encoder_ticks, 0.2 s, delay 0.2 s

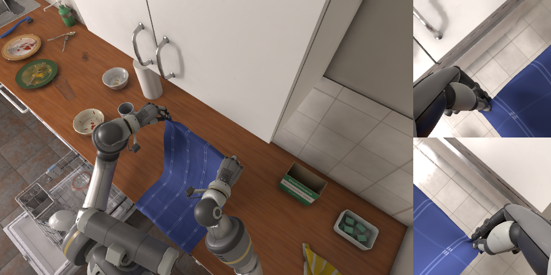R joints 163 38 -53 100 -121 84 -136, 739 -121 386, 66 14 -74, 72 16 67, 0, tips 12 33 105, 20 41 105, 4 41 105, -8 36 47, -18 35 43. L joints 149 32 -30 100 49 -96 30, 739 165 384, 65 -14 -75, -73 16 -66, 0, tips 11 -33 106, 18 -41 105, 6 -43 106, -8 -36 47, -18 -36 42. Torso joints 42. Camera 430 -286 1125, 39 33 -86, 63 -78 -2
3900,2483,1440,3180,669,3006,499,0,12,33,105,20,41,105,4,41,105,-8,36,47,-18,35,43,3746,2412,1706,3180,2610,952,2394,0,11,-33,106,18,-41,105,6,-43,106,-8,-36,47,-18,-36,42,42

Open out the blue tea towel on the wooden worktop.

3900,2483,1440,3180,669,3006,498,0,14,51,98,17,32,101,4,33,101,-9,35,47,-18,35,43,3745,2413,1706,3181,2610,952,2394,0,14,-56,98,17,-32,102,5,-34,101,-9,-35,47,-18,-36,42,42
